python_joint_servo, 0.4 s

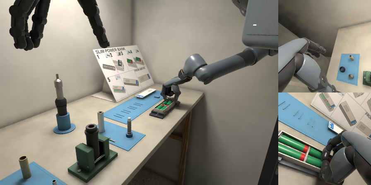R joints -53 26 -11 131 -24 -60 77, 256 -383 835, 0 0 -100, 62 -78 0, 0, tips 17 37 107, 24 51 109, 6 44 75, -13 41 67. L joints 78 57 -60 97 -118 78 -123, 602 73 1142, 0 0 -100, -100 0 0, 96, tips 17 13 122, 29 -106 123, 6 -107 125, -18 -107 121. Torso joints 741. Base. Camera 529 403 1159, -14 -93 -33, -99 15 1
right.servo_j([-0.923, 0.447, -0.192, 2.282, -0.420, -1.045, 1.337])
right.gripper.move(0.000)
right.move_thumb(0.017, 0.037, 0.107)
right.move_index(0.024, 0.051, 0.109)
right.move_middle(0.006, 0.044, 0.075)
right.move_ring(-0.013, 0.041, 0.067)
left.servo_j([1.359, 0.992, -1.049, 1.692, -2.054, 1.360, -2.144])
left.gripper.move(0.096)
left.move_thumb(0.017, 0.013, 0.122)
left.move_index(0.029, -0.106, 0.123)
left.move_middle(0.006, -0.107, 0.125)
left.move_ring(-0.018, -0.107, 0.121)
torso.move(0.741)
base.move(0.000, 0.000, 0.000)

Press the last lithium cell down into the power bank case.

right.servo_j([-0.902, 0.434, -0.203, 2.236, -0.437, -1.026, 1.348])
right.move_thumb(0.017, 0.041, 0.108)
right.move_index(0.025, 0.051, 0.109)
left.servo_j([1.361, 0.987, -1.050, 1.686, -2.055, 1.360, -2.146])
